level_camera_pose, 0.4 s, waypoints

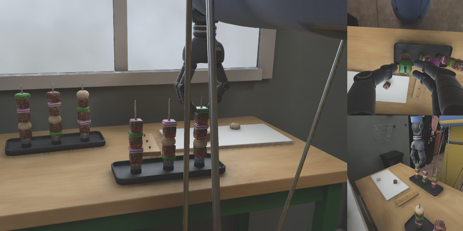R 79 228 974, 0 100 0, -96 0 -29, 38, tips 0 -30 177, 15 30 178, -15 30 178. Camera 414, 0 26 97, 100 -2 0
R520557494500600500404500471038t500500500i500500500m500500500

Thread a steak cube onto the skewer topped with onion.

R519556496500600500404500471043t500498500i500501500m500501500
